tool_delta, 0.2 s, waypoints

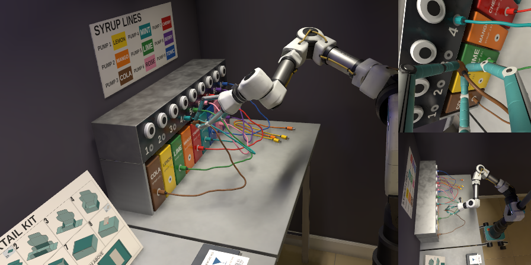R -56 539 1300, -70 58 41, 42 80 -43, 11, tips 0 -17 197, 7 4 198, -9 5 198. Base. Camera 1681, -4 41 91, 99 10 0

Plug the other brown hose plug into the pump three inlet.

R495491549521486476513t500520493i470483484m532483483 B500500500
